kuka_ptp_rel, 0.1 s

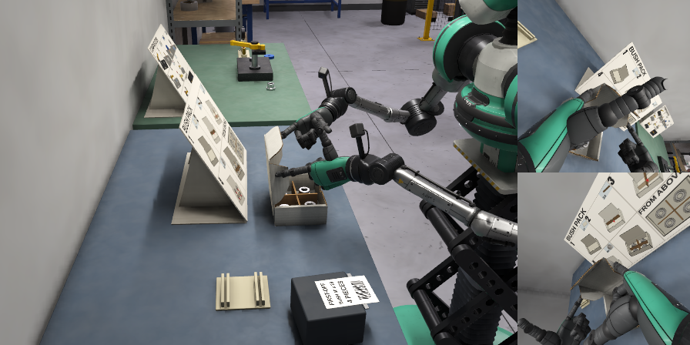R joints 10 30 -11 120 60 -48 84, 498 -66 179, 15 99 -8, 89 -17 -43, 88, tips 15 -12 123, 25 146 95, 5 36 72, -10 40 66, -22 39 60. L joints 28 49 -39 119 54 -30 108, 497 25 176, 12 -99 -8, -89 -14 43, 57, tips 123 -19 41, 27 -146 94, 6 -36 72, -9 -33 67, -20 -34 62. Torso joints 287. Base. Camera 712 1135 717, -6 -88 -47, -100 8 -1

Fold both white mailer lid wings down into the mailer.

R: GRIP(85.2)
R: SET_index({index_x 2.1, index_y 1.9, index_z -2.1})
L: GRIP(54.1)
L: SET_index({index_x 0.5, index_y 1.2, index_z 1.3})
